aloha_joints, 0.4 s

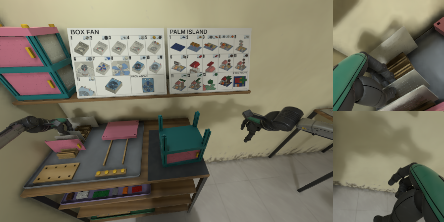R joints 88 94 -102 115 -128 49 -118, 439 -436 992, 3 6 -100, 92 -39 0, 44, tips 15 6 125, 15 87 125, 6 43 75, -10 40 66, -21 39 60. L joints 55 50 -53 41 85 -38 -23, 620 518 908, 9 0 -100, -100 1 -9, 0, tips 15 -39 124, 24 -54 125, 7 -54 125, -10 -41 58, -21 -40 53. Torso joints 356. Base. Head -6 36. Camera 101 -9 1427, 79 -9 -61, -11 -99 0
[0.967, 0.865, -0.917, 0.713, 1.475, -0.662, -0.406, 0.00, 0.015, -0.039, 0.124, 0.024, -0.054, 0.125, 0.007, -0.054, 0.125, -0.010, -0.041, 0.058, -0.021, -0.040, 0.053, 1.534, 1.638, -1.788, 2.013, -2.231, 0.860, -2.066, 0.46, 0.015, 0.006, 0.125, 0.015, 0.087, 0.125, 0.006, 0.043, 0.075, -0.010, 0.040, 0.066, -0.021, 0.039, 0.060, 0.356, 0.000, 0.000, 0.000, -0.106, 0.628]

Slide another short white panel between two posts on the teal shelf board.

[0.973, 0.889, -0.921, 0.752, 1.458, -0.678, -0.372, 0.00, 0.016, -0.050, 0.120, 0.023, -0.049, 0.124, 0.006, -0.048, 0.122, -0.010, -0.042, 0.056, -0.021, -0.041, 0.051, 1.534, 1.638, -1.788, 2.013, -2.231, 0.859, -2.066, 0.46, 0.015, 0.006, 0.125, 0.015, 0.087, 0.125, 0.006, 0.043, 0.075, -0.010, 0.041, 0.066, -0.021, 0.039, 0.060, 0.356, 0.000, 0.000, 0.000, -0.106, 0.628]
